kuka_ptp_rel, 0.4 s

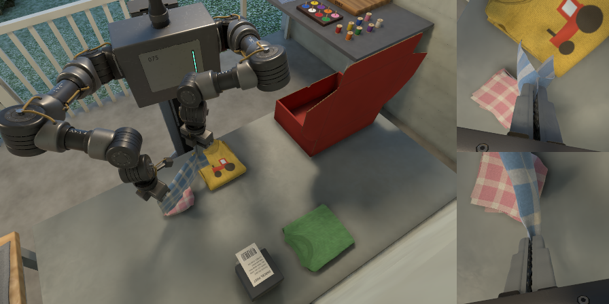R joints 108 27 -111 104 -71 16 39, 511 -188 965, -5 7 -100, 80 60 0, 2. L joints 106 0 -100 119 -71 5 157, 380 -11 962, 4 -7 -100, 80 61 -1, 3. Torso joints 721. Base. Camera 974 -74 1777, -55 17 -82, 35 94 -5

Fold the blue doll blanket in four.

R: PTP_REL {A1 0.01, A2 0.39, A3 -0.06, A4 0.16, A5 0.04, A6 -0.06, A7 -0.23}
R: GRIP(0.0)
L: PTP_REL {A1 0.04, A2 -0.26, A3 0.02, A4 -0.18, A5 -0.05, A6 0.08, A7 0.08}
L: GRIP(0.0)
SET_base({forward 0.0, left 0.0, turn_left -3.66})
